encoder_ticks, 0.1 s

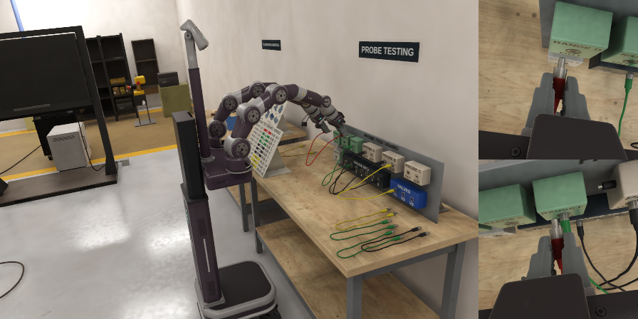R joints -7 27 27 60 -6 33 11, 664 -132 282, 54 1 -84, 1 -100 0, 13. L joints -16 32 27 57 -16 33 27, 661 48 254, 54 0 -84, 0 -100 0, 13. Torso joints 741. Base. Camera -334 -1690 867, 24 90 -35, 95 -29 -10
1971,2360,2350,2734,1978,2422,2169,13,1862,2413,2350,2701,1863,2423,2359,13,741,0,0,2048

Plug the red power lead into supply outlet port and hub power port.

1971,2360,2351,2735,1976,2421,2171,0,1848,2451,2383,2692,1821,2366,2416,0,741,0,0,2048
